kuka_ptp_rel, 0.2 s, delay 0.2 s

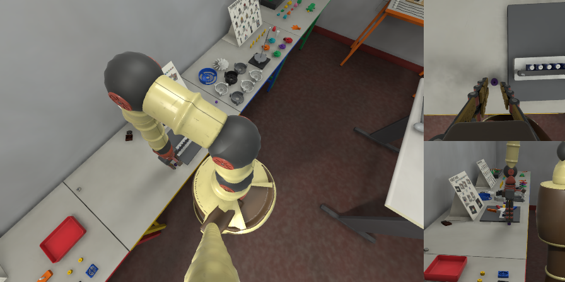R joints -14 8 52 114 1 5 8, 354 80 46, 0 0 -100, 8 -100 0, 30. Torso joints 255. Camera 14 147 973, 26 -32 -91, -77 -64 0

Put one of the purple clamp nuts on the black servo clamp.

PTP_REL {A1 -0.01, A2 0.46, A3 0.21, A4 -0.35, A5 0.00, A6 -0.32, A7 0.01}
